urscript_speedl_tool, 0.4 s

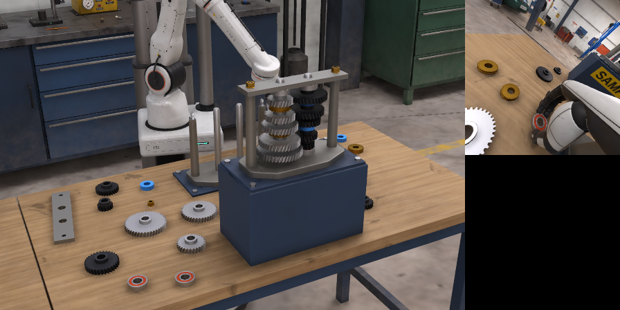R 180 854 1811, 0 100 0, 52 0 -86, 37, tips 22 37 176, 34 95 178, 9 97 178, -14 57 87, -30 57 78. Base. Camera 1676, -1 43 91, 100 2 0

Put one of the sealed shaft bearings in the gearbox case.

speedl(in_tool([0.002, 0.000, -0.028, 0.00, 0.00, 0.00]), a=5)
rq_move(212)
set_thumb([-0.004, -0.036, 0.011])
set_index([0.002, 0.012, 0.004])
set_middle([0.000, 0.012, 0.004])
set_ring([-0.001, 0.003, -0.013])
set_little([-0.003, 0.004, -0.012])
set_base([0.000, 0.000, 0.000])
